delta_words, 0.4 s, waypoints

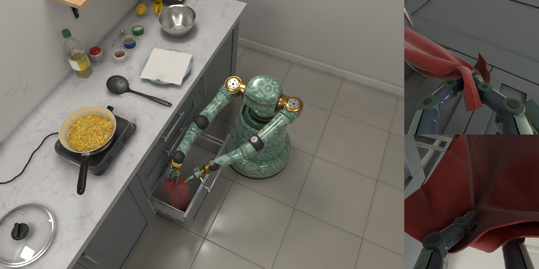R -216 1630 738, -27 86 -44, 95 18 -25, 0, tips 0 0 96, 0 7 99. L -140 1622 741, -86 32 -40, -18 -92 -35, 0, tips 0 2 96, 0 -5 97. Camera 2193, -3 84 54, 100 3 0

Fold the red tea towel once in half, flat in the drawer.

R right 0t500519486i500467475 L right 0 open 1t500483489i500524484
